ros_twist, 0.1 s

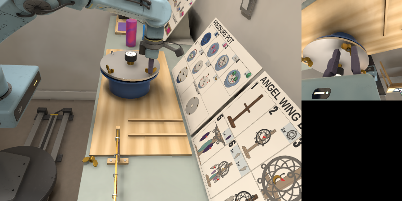R 655 -25 142, 0 0 -100, -14 -99 0, 30. Base. Camera 565 -737 549, 11 79 -60, 99 -8 8

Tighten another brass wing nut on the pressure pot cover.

twist: {linear: {x: 0.000, y: 0.001, z: -0.010}, angular: {x: 0.00, y: 0.00, z: 0.00}}
gripper: {position: 0.030}
cmd_vel: {linear: {x: 0.000, y: 0.000}, angular: {z: 0.00}}
